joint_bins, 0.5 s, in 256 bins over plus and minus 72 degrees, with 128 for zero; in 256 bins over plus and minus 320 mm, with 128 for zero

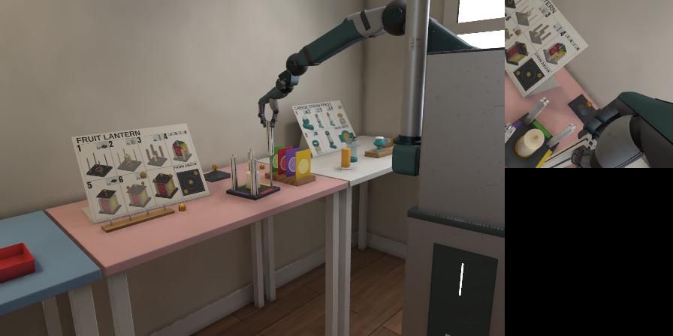R joints -94 43 71 28 0, -4 713 261, 0 2 -100, -7 100 2, 14, tips 15 32 125, 21 61 126, 4 60 126. Torso joints 691. Base. Camera -1053 -205 437, 70 67 -24, 69 -73 -4

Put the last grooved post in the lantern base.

128 133 132 119 128 1 128 128 128 128 128 128 128 128 128 128 128 128 128
